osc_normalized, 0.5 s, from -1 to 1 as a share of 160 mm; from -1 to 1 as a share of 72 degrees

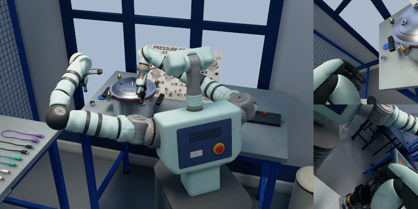R 459 107 1034, -1 0 -100, -75 66 1, 21, tips 14 14 91, 14 60 92, 5 37 62. L 464 378 1116, 0 0 -100, -100 0 0, 18, tips 14 -18 91, 14 -60 92, 5 -37 63. Base. Camera -1033 530 1924, 81 -27 -52, -32 -95 -1

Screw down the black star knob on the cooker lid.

[0.001, -0.002, 0.004, 0.002, 0.002, 0.005, 0.88, 0.002, 0.059, -0.013, 0.001, -0.026, -0.018, 0.000, 0.000, -0.027, -0.001, -0.003, 0.001, 0.000, 0.000, 0.000, 0.57, 0.000, 0.000, 0.000, 0.000, 0.000, 0.000, 0.000, 0.000, 0.000, 0.000, 0.000, 0.000]
